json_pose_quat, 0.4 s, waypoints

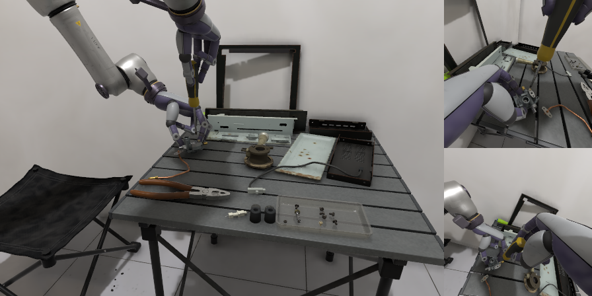R 585 20 194, 5 19 -98, 94 32 11, 14, tips 13 36 136, 24 69 138, 6 64 137, -11 28 71. L 602 62 23, -30 -55 -78, -88 48 0, 31, tips 16 -29 136, 24 -73 137, 6 -78 137, -11 -28 70. Camera 145 -487 320, 66 63 -40, 69 -72 -1
{"right": {"position": [0.585, 0.020, 0.194], "rotation": [0.034, -0.576, -0.811, -0.093], "gripper": 0.014, "thumb": [0.013, 0.036, 0.136], "index": [0.024, 0.069, 0.138], "middle": [0.006, 0.064, 0.137], "ring": [-0.011, 0.028, 0.071]}, "left": {"position": [0.602, 0.062, 0.023], "rotation": [0.285, 0.482, -0.811, 0.168], "gripper": 0.031, "thumb": [0.016, -0.029, 0.136], "index": [0.024, -0.073, 0.137], "middle": [0.006, -0.078, 0.137], "ring": [-0.011, -0.028, 0.070]}}

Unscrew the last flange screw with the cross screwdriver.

{"right": {"position": [0.587, 0.020, 0.195], "rotation": [0.035, -0.766, -0.633, -0.107], "gripper": 0.000, "thumb": [0.016, 0.055, 0.130], "index": [0.023, 0.050, 0.131], "middle": [0.005, 0.061, 0.136]}, "left": {"position": [0.600, 0.061, 0.018], "rotation": [0.285, 0.482, -0.812, 0.166], "gripper": 0.015, "thumb": [0.013, -0.051, 0.130], "index": [0.025, -0.068, 0.136], "middle": [0.004, -0.061, 0.131], "ring": [-0.011, -0.028, 0.071]}}
